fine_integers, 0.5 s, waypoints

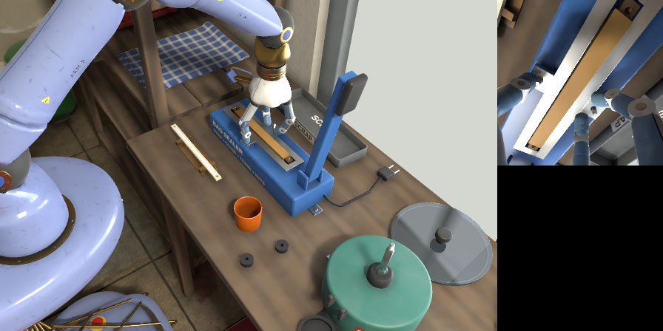R 581 -4 881, -1 1 -100, 100 5 -1, 52, tips 0 -60 146, 17 13 146, -17 12 146. Base. Camera 112 -604 1562, 39 56 -73, 82 -57 0
58120,-433,88079,-21605,-22603,-57,5216,0,-6012,14620,1717,1317,14587,-1663,1196,14553,0,0,0

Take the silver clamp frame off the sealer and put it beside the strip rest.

58113,-423,89349,-21604,-22628,-79,3734,0,-3146,14373,-646,-375,13056,590,-344,13108,6,-6,-4
